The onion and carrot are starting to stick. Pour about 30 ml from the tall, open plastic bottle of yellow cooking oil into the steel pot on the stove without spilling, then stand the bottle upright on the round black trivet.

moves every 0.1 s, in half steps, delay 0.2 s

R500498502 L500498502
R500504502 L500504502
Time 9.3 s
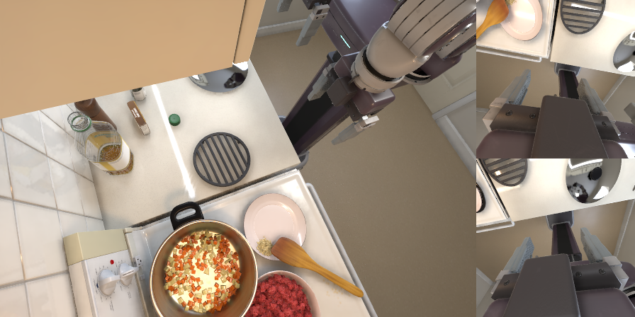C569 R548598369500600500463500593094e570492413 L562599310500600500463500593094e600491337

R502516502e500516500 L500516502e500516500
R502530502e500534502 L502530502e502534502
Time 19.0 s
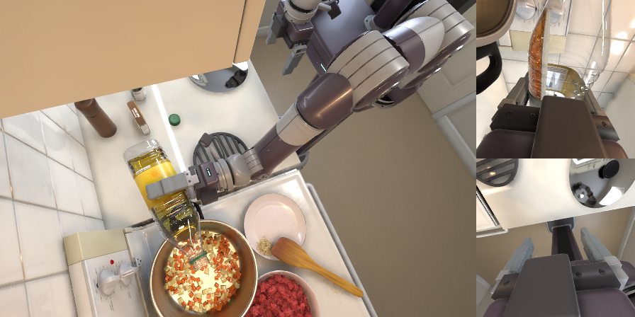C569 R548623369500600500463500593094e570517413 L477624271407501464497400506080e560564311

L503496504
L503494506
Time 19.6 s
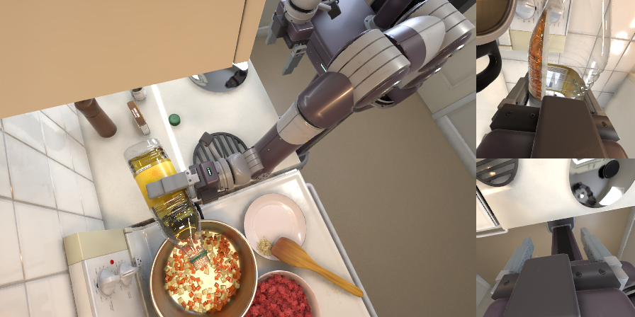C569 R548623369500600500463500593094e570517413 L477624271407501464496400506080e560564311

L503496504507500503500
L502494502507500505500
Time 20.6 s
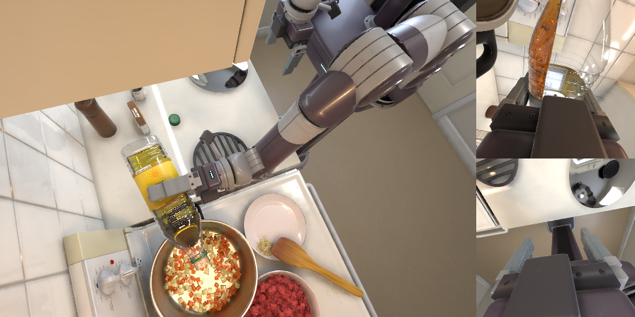C569 R548623369500600500463500593094e570517413 L477622271407499464505400492080e560563311

hold
hold
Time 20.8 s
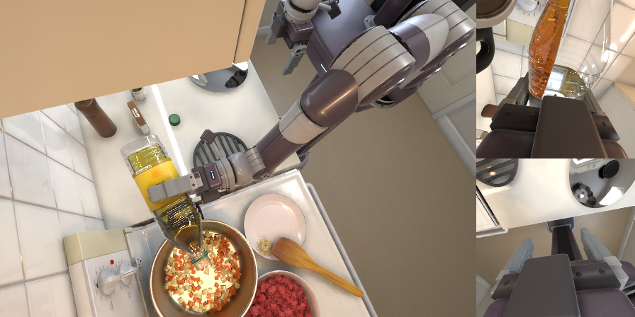C569 R548623369500600500463500593094e570517413 L477621271407498464506401490080e561563311

hold
hold
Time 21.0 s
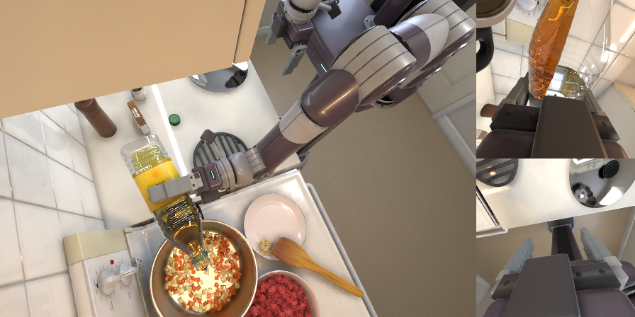C569 R548623369500600500463500593094e570517413 L478621271407498464506401490080e561562311

hold
hold
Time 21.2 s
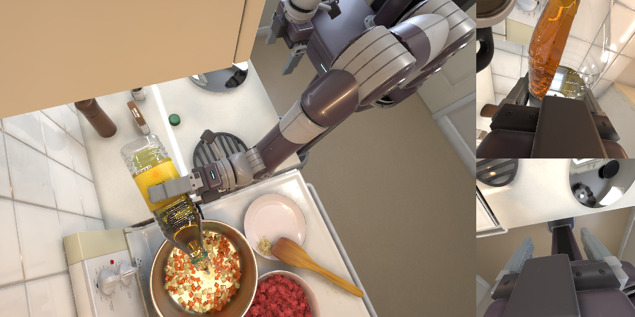C569 R548623369500600500463500593094e570517413 L478621271407498464506401490080e561562311

hold
hold
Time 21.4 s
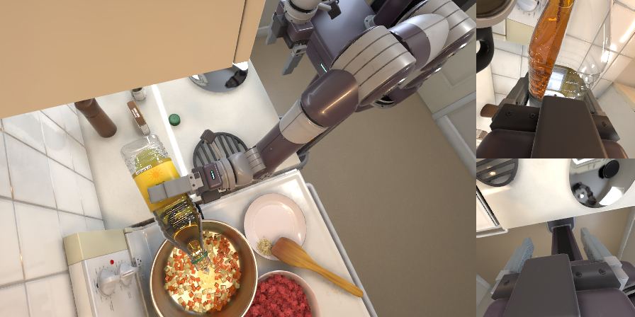C569 R548623369500600500463500593094e570517413 L478621271407498464506401490080e561562311

hold
hold
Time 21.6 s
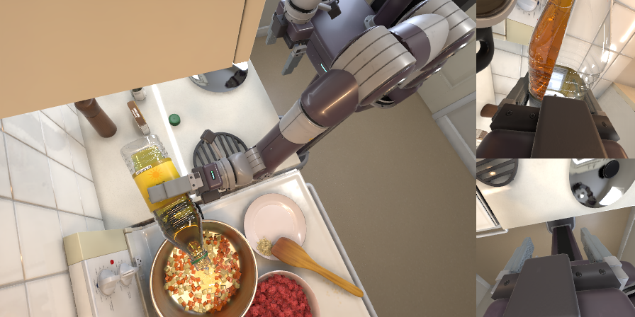C569 R548623369500600500463500593094e570517413 L478621271407498464506401490080e561562311

hold
hold
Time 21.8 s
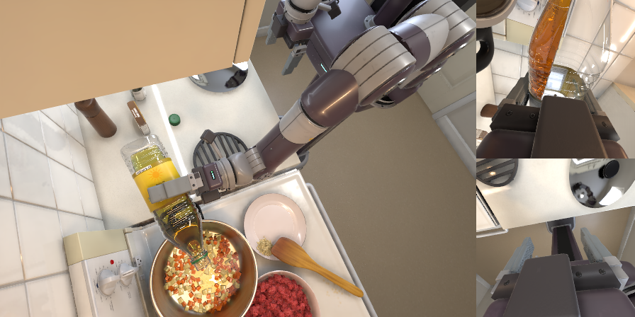C569 R548623369500600500463500593094e570517413 L478621271407498464506401490080e561562311

hold
L501500504498500498500
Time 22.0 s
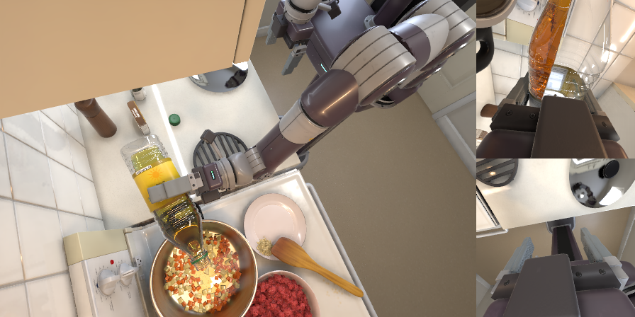C569 R548623369500600500463500593094e570517413 L478621271407498464506401490080e561562311

L501504504493500497500
L499510504489500494500
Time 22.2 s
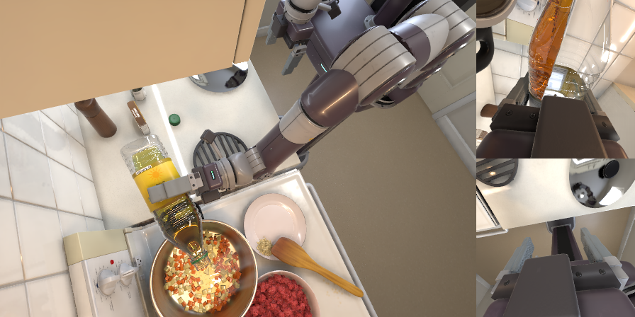C569 R548623369500600500463500593094e570517413 L478621271407498464506401490080e561562311

L499512506484500491500
L499508506479500487500
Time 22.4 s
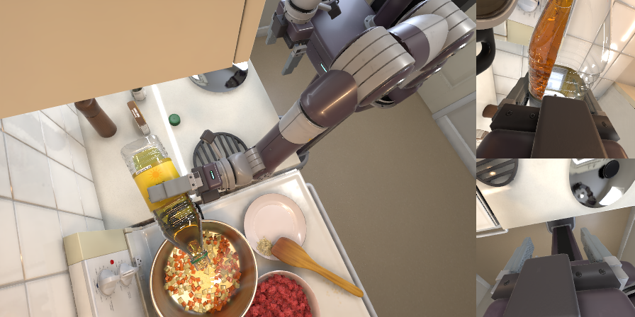C569 R548623369500600500463500593094e570517413 L477622271407498464505400492080e561563311

L501502506477500486500
L506496513477500484500
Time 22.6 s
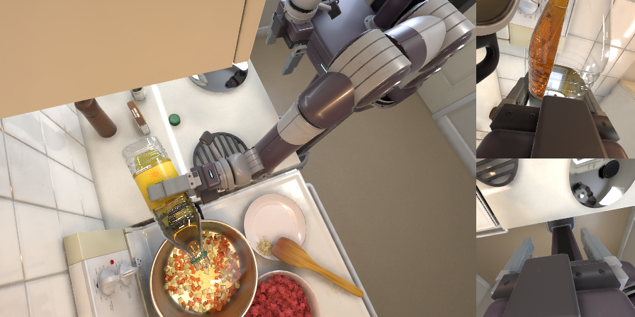C569 R548623369500600500463500593094e570517413 L477623271407499464502400498080e560564311

L512494522475500484500
L515492530473500484500
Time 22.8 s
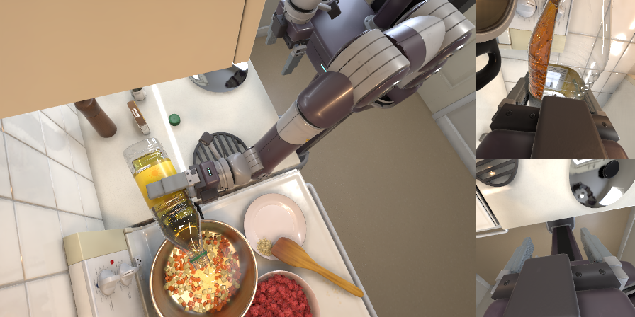C569 R548623369500600500463500593094e570517413 L477624272407501464496400507080e560564311

L518492533471500483500
L521494537470500481500
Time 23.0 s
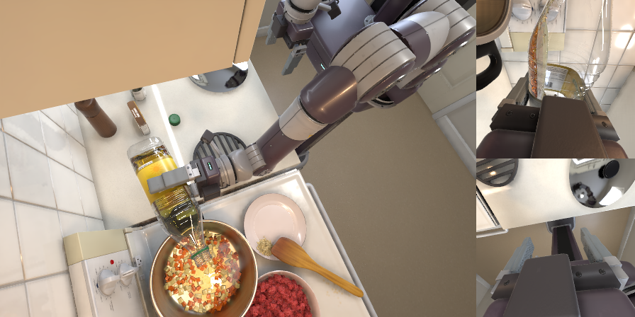C569 R548623369500600500463500593094e570517413 L478624274407504463490402516080e561562313

L523494541471500483500
L524496543473500483500
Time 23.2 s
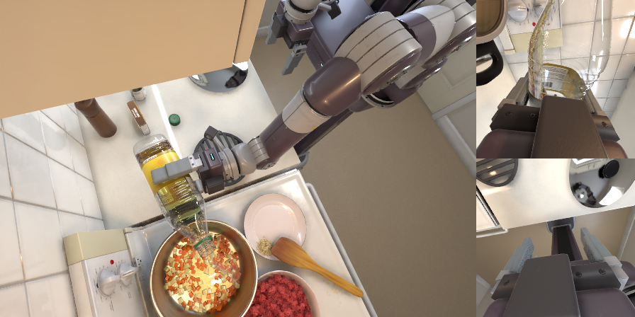C569 R548623369500600500463500593094e570517413 L480623277407506463483405528080e561559315

L524496543473500483500
L526498542471502483500
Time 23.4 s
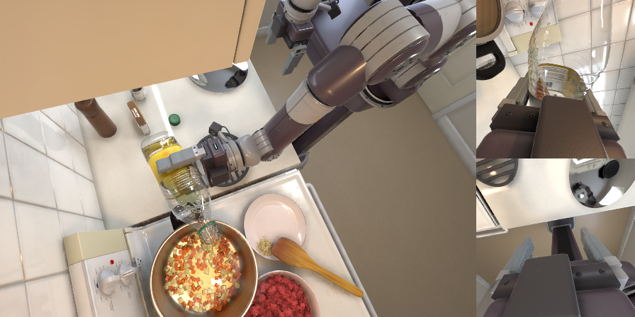C569 R548623369500600500463500593094e570517413 L483623281408508462476411539080e562556318

L526498542471506485500
L527498540473508484500
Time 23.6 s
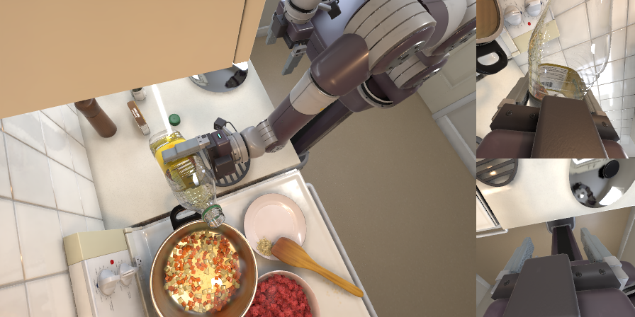C569 R548623369500600500463500593094e570517413 L486623286408511461470418548080e563554321

L527498540471510485500
L525498538471512485500
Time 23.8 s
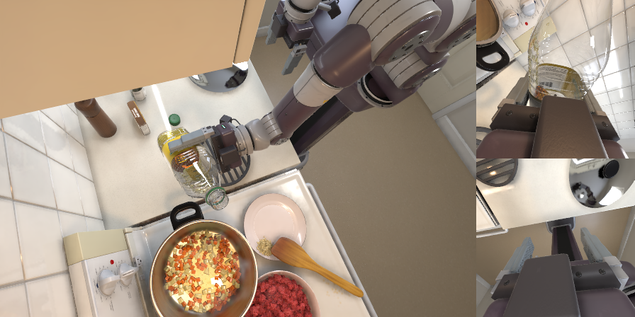C569 R548623369500600500463500593094e570517413 L489623290408512462466426558080e564552323

L525500536471512487500
L524500534472514489500
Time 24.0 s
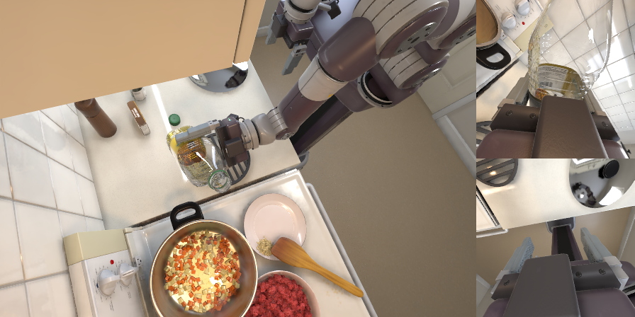C569 R548623369500600500463500593094e570517413 L492623294408513464464435567080e565550324

L524502532472516489500
L523502528472516489500
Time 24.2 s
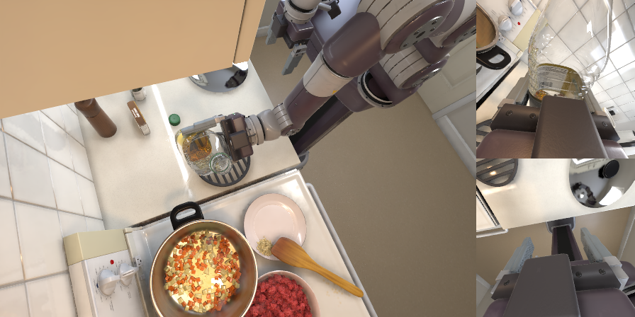C569 R548623369500600500463500593094e570517413 L494624298407515466464446576080e566549325

L523504526472516489500
L523506526472516491500
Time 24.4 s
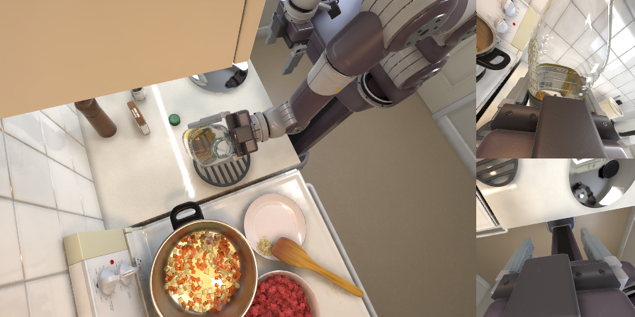C569 R548623369500600500463500593094e570517413 L497624301406515470467456583080e567549325

L523506526472518493500
L523508524472520493500
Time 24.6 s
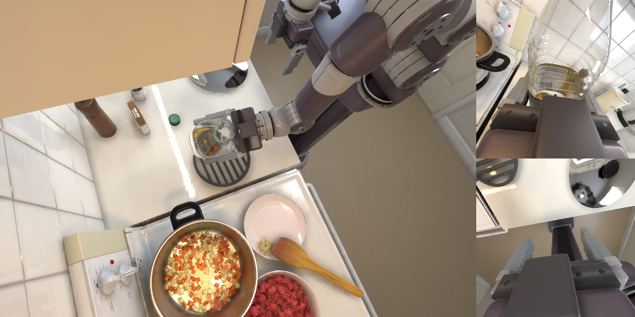C569 R548623369500600500463500593094e570517413 L499625304405517474470467590080e568548325

L522510522475520494500
L522516522479522496500
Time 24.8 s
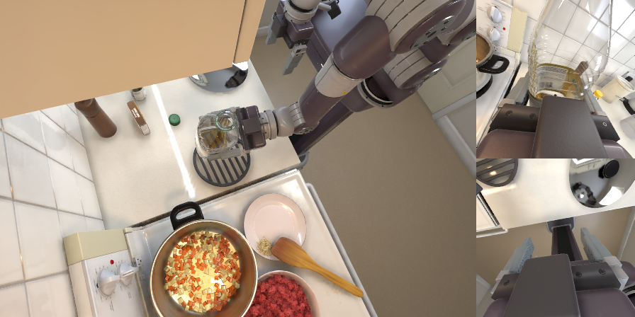C569 R548623369500600500463500593094e570517413 L502626307404517479475478594080e569549324

L524524520481522497500
L521534517488520500500
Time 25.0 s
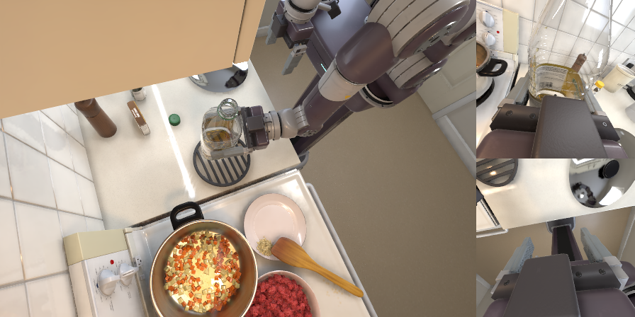C569 R548623369500600500463500593094e570517413 L504627309403517485482489598080e570549323

L519546515492518499500
L514548512496512499500
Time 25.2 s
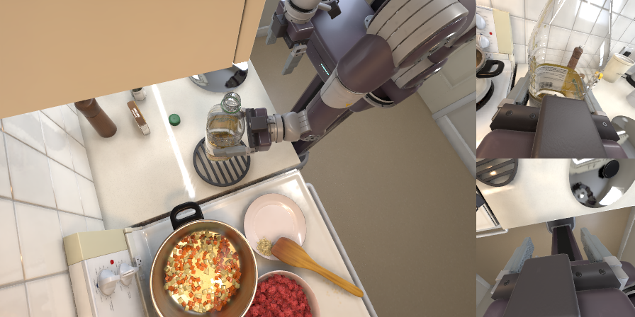C569 R548623369500600500463500593094e570517413 L507630311402518491491496599080e570552320

L509544506498506500500
L505538505
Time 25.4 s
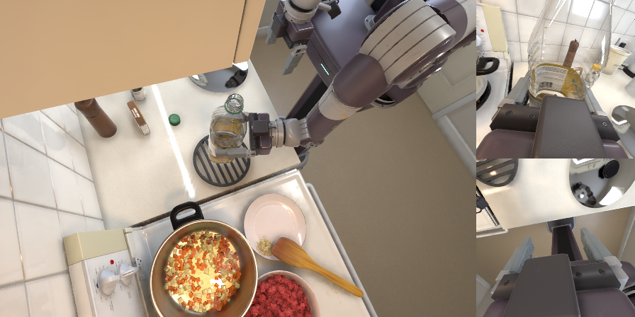C569 R548623369500600500463500593094e570517413 L508635312402517498498499600080e570557316

L505528503
L505520503
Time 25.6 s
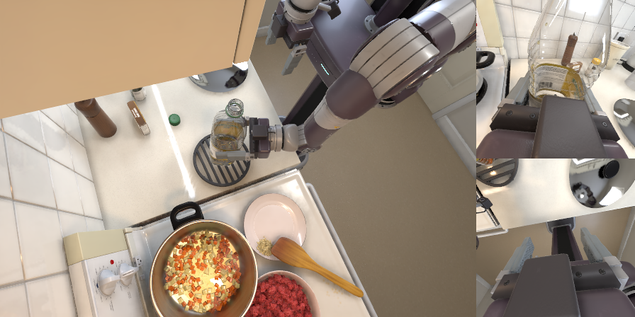C569 R548623369500600500463500593094e570517413 L509640313401517500500500600080e568562314

L502512502
hold
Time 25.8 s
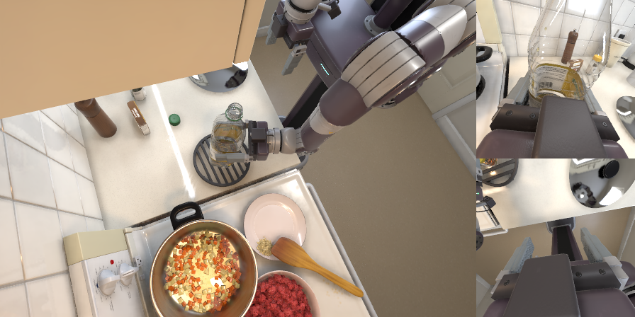C569 R548623369500600500463500593094e570517413 L509644313401517501501500600080e567566313

hold
hold
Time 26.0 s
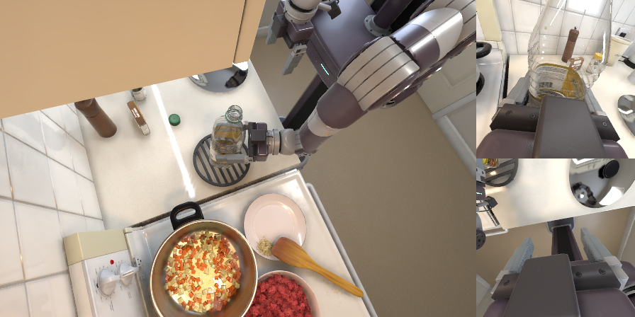C569 R548623369500600500463500593094e570517413 L510646313401517500500500600080e567567312

hold
hold
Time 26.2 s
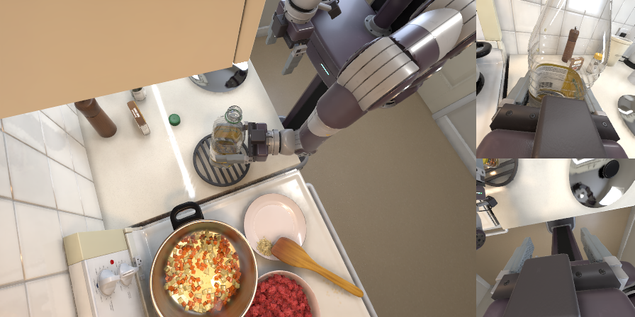C569 R548623369500600500463500593094e570517413 L510646313401517500500500600080e567567312

hold
hold
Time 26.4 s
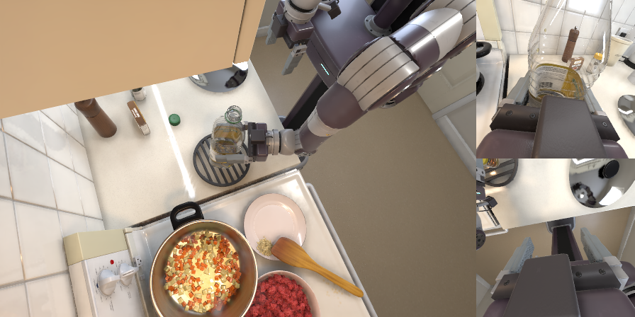C569 R548623369500600500463500593094e570517413 L509646313401517500500500600080e567567312

hold
hold
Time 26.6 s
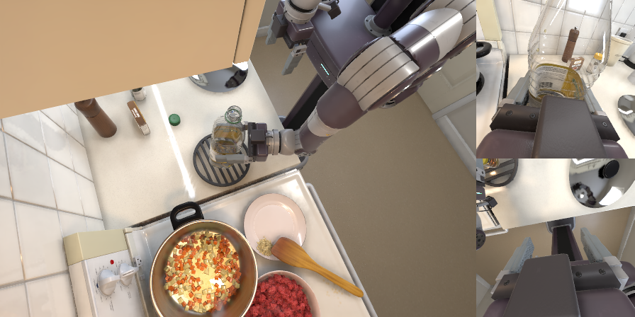C569 R548623369500600500463500593094e570517413 L510646313401517500500500600080e567567312

hold
hold
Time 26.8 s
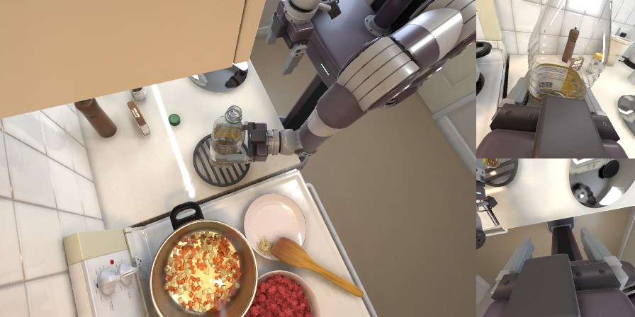C569 R548623369500600500463500593094e570517413 L510646313401517500500500600080e567567312

hold
hold
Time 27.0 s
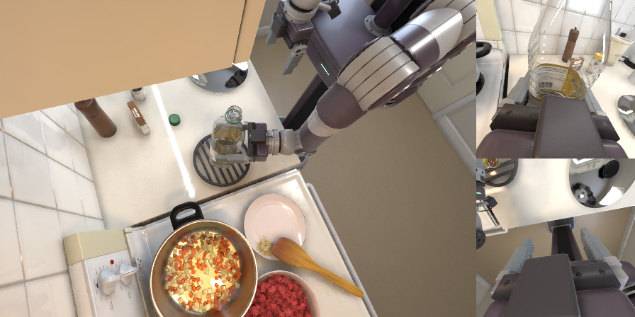C569 R548623369500600500463500593094e570517413 L510646313401517500500500600080e567567312

hold
hold
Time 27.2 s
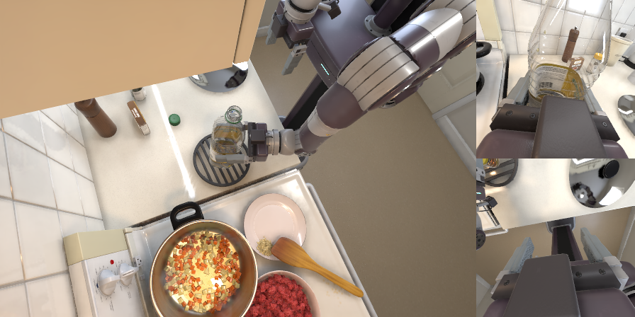C569 R548623369500600500463500593094e570517413 L510646313401517500500500600080e567567312

hold
hold
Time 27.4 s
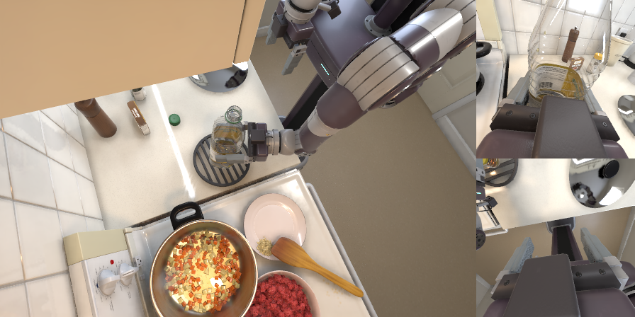C569 R548623369500600500463500593094e570517413 L510646313401517500500500600080e567567312

hold
hold
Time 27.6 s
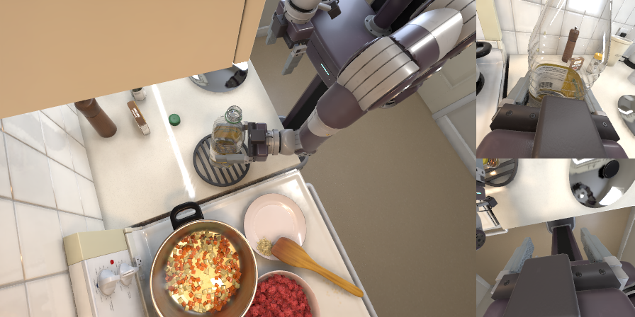C569 R548623369500600500463500593094e570517413 L510646313401517500500500600080e567567312

hold
hold
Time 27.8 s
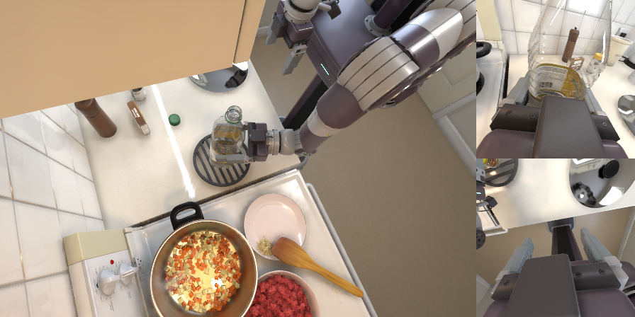C569 R548623369500600500463500593094e570517413 L510646313401517500500500600080e567567312

hold
hold
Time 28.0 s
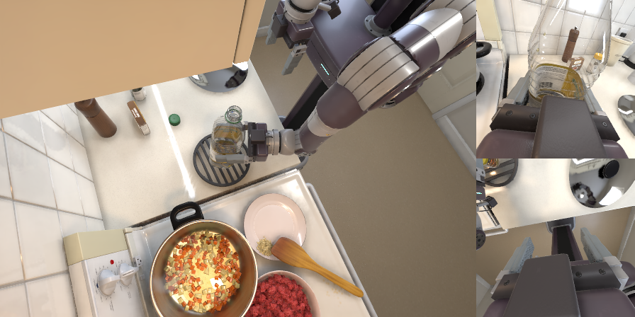C569 R548623369500600500463500593094e570517413 L510646313401517500500500600080e567567312

hold
hold
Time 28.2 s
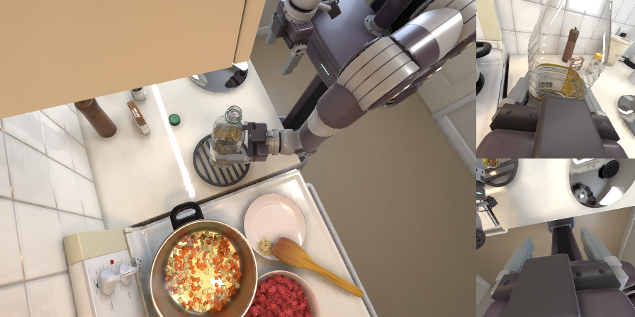C569 R548623369500600500463500593094e570517413 L510646313401517500500500600080e567567312

hold
hold
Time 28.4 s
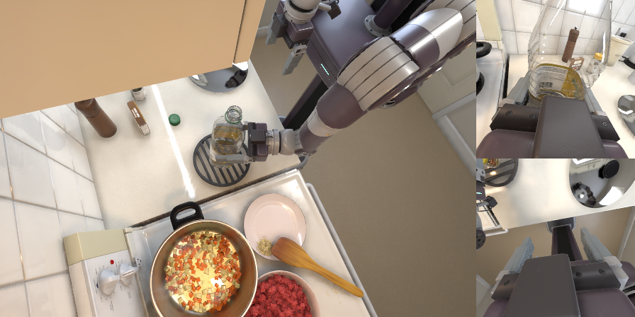C569 R548623369500600500463500593094e570517413 L510646313401517500500500600080e567567312

hold
hold
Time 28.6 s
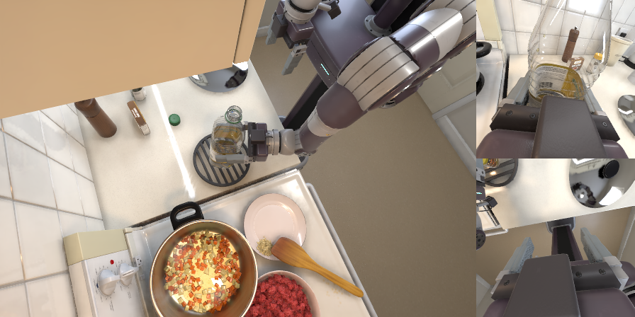C569 R548623369500600500463500593094e570517413 L510646313401517500500500600080e567567312

hold
hold
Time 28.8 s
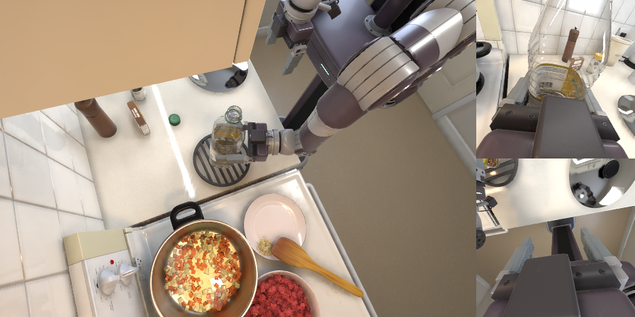C569 R548623369500600500463500593094e570517413 L510646313401517500500500600080e567567312

hold
hold
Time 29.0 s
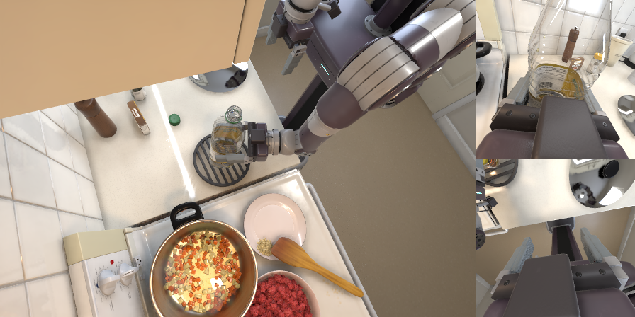C569 R548623369500600500463500593094e570517413 L510646313401517500500500600080e567567312

hold
hold
